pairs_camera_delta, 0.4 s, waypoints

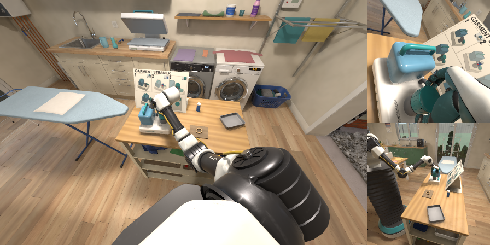R -139 -57 791, -1 66 75, -63 -59 51, 58, tips 16 10 125, 24 83 126, 7 83 126, -10 40 66, -21 39 59. Base. Head -38 49. Camera 696, 0 -65 -76

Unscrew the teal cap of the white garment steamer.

position x=-1 y=+0 z=+1 rotation rx=+0.3 ry=+34.1 rz=+38.7 grip=-1 thumb thumb_x=+0 thumb_y=+0 thumb_z=+0 index index_x=+0 index_y=+0 index_z=+0 middle middle_x=+0 middle_y=+0 middle_z=+0 ring ring_x=+0 ring_y=+0 ring_z=-1 little little_x=+1 little_y=+0 little_z=+0 | base forward=+0 left=+0 turn_left=+0.0
